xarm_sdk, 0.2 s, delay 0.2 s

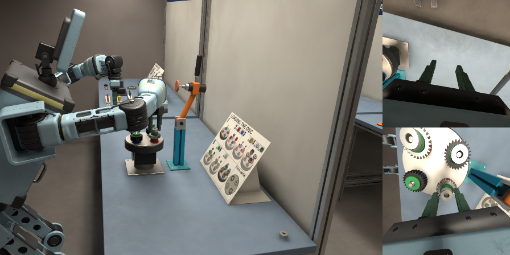R 556 -31 213, 0 0 -100, 94 35 0, 38. L 445 327 254, 1 -1 -100, 13 99 -1, 48. Base. Camera 118 -1413 719, 39 86 -32, 92 -39 6
right.set_servo_cartesian([555.7, -31.2, 212.9, 180.0, 0.1, 110.4])
right.set_gripper_position(294)
left.set_servo_cartesian([444.7, 326.9, 254.4, -179.6, 0.3, 172.6])
left.set_gripper_position(374)
base.move(0.0, 0.0, 0.0)

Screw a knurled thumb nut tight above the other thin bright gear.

right.set_servo_cartesian([556.1, -31.5, 212.7, 179.9, 0.1, 160.9])
right.set_gripper_position(290)
left.set_servo_cartesian([444.8, 326.8, 254.2, -179.6, 0.3, 172.6])
